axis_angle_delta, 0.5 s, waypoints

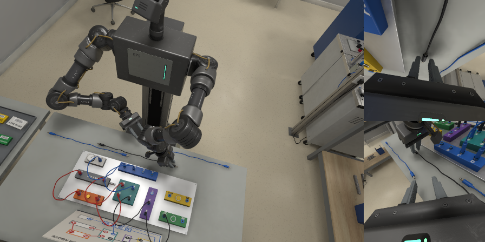R 321 20 891, 43 75 -50, 87 -50 0, 39. L 414 238 848, -1 50 -86, -100 -2 0, 22. Base. Camera 885 224 1986, -56 0 -83, -24 96 16

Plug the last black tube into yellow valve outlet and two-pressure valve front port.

right position: -0.1 0.0 -0.1; rotation: -0.74 0.58 -0.33 0.1
left position: 0.0 0.0 -1.2; rotation: 0.04 0.11 -0.99 0.6
base: 0.0 0.0 0.0
